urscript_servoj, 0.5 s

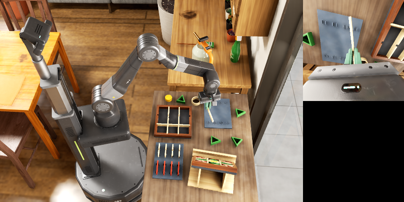R joints 5 45 71 0 63 84, 623 -116 894, 0 0 -100, -100 -2 0, 5. Torso joints 405. Base. Camera 206 -1106 2343, 7 60 -79, 98 -18 -6
servoj([0.0898, 0.7897, 1.2450, 0.0019, 1.1044, 1.4575])
rq_move(243)
set_torso([0.405])
set_base([0.000, 0.000, 0.0000])

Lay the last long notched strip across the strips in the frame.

servoj([0.0870, 0.6852, 1.4436, -0.0037, 1.0156, 1.0708])
rq_move(254)
set_base([0.000, 0.000, -0.0001])
